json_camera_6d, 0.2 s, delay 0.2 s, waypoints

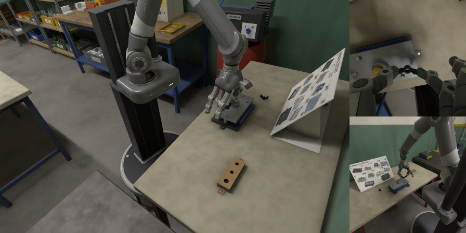R 241 -58 941, 10 74 66, -80 45 -39, 36, tips 0 -31 175, 30 95 176, 0 28 178, -30 94 176. Base. Camera 725, -10 -74 -66
{"arm": {"position": [0.241, -0.058, 0.941], "rotation": [0.587, 0.492, -0.643, -0.803, 0.454, -0.386], "gripper": 0.036, "thumb": [0.000, -0.031, 0.175], "index": [0.030, 0.095, 0.176], "middle": [0.000, 0.028, 0.178], "ring": [-0.030, 0.094, 0.176]}, "base": [0.000, 0.000, 0.000]}

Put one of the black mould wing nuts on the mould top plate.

{"arm": {"position": [0.236, -0.048, 0.936], "rotation": [0.591, 0.488, -0.643, -0.801, 0.454, -0.391], "gripper": 0.022, "thumb": [0.000, -0.017, 0.172], "index": [0.030, 0.095, 0.176], "middle": [0.000, 0.006, 0.170], "ring": [-0.030, 0.095, 0.176]}, "base": [0.000, 0.000, 0.000]}
